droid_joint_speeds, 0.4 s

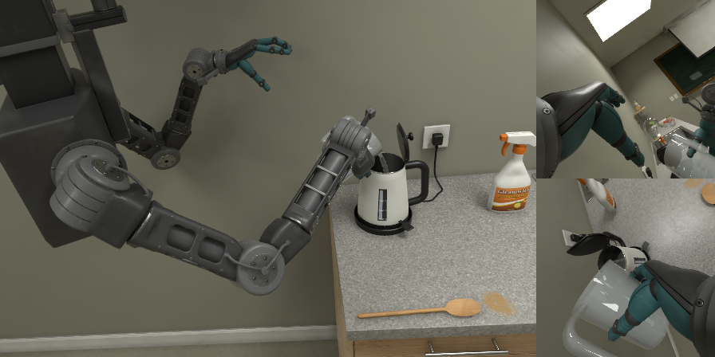R joints 42 17 -27 85 -127 77 -73, 659 -50 299, 13 94 -31, 48 -33 -81, 96, tips 14 -7 124, 21 111 122, 3 110 124, -13 107 122. L joints 25 22 -11 136 30 -58 11, 532 107 522, 71 -41 -57, -49 29 -82, 96, tips 15 12 123, 21 -106 124, 4 -106 125, -13 -107 122. Torso joints 560. Base. Camera 151 -905 890, 25 80 -55, 92 -37 -13

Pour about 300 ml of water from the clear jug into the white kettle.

[0.05, -0.01, 0.00, -0.06, 0.03, 0.06, 0.02, 0.09, 0.000, 0.000, 0.000, 0.000, 0.000, 0.000, 0.000, 0.000, 0.000, 0.000, 0.000, 0.000, 0.00, 0.00, 0.00, 0.00, 0.00, 0.00, 0.00, 0.00, 0.000, 0.000, 0.000, 0.000, 0.000, 0.000, 0.000, 0.000, 0.000, 0.000, 0.000, 0.000, 0.000, 0.000, 0.000, 0.000]
